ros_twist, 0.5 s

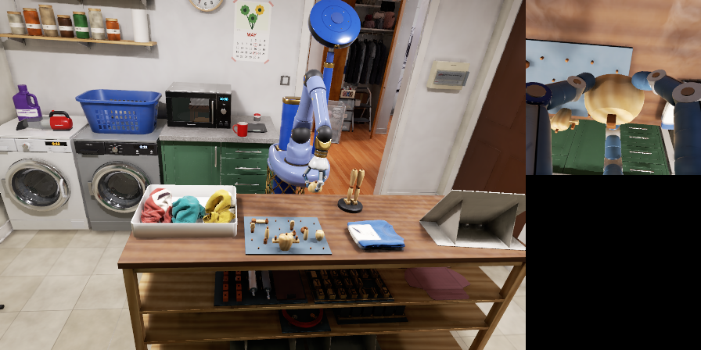R 464 -24 171, 14 -8 -99, 52 86 1, 46, tips 0 -30 146, 27 15 146, -28 15 146. Base. Camera 1718 -512 860, -88 17 -44, 15 99 7

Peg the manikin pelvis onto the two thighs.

twist: {linear: {x: -0.066, y: 0.198, z: 0.104}, angular: {x: 0.00, y: 0.01, z: -0.07}}
gripper: {position: 0.031}
thumb: {thumb_x: 0.000, thumb_y: 0.000, thumb_z: 0.000}
index: {index_x: 0.000, index_y: 0.000, index_z: 0.000}
middle: {middle_x: 0.000, middle_y: 0.000, middle_z: 0.000}
cmd_vel: {linear: {x: 0.000, y: 0.000}, angular: {z: 0.000}}
